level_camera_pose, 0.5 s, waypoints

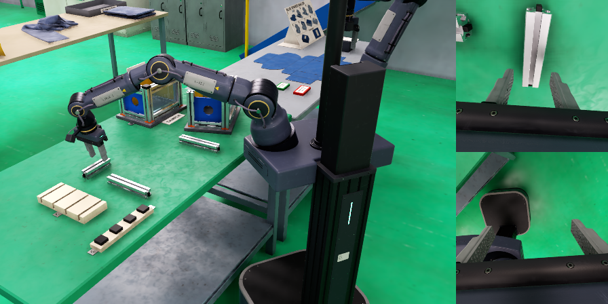R 462 537 1844, 0 100 0, 92 0 38, 110. L -479 828 1463, 11 98 17, -86 0 51, 52. Base. Camera 888, 0 49 87, 100 0 0
R616634711500600500592500538110 L380707616511598517414500551052 B500500500

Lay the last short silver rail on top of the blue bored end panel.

L380716615511598518415500552052
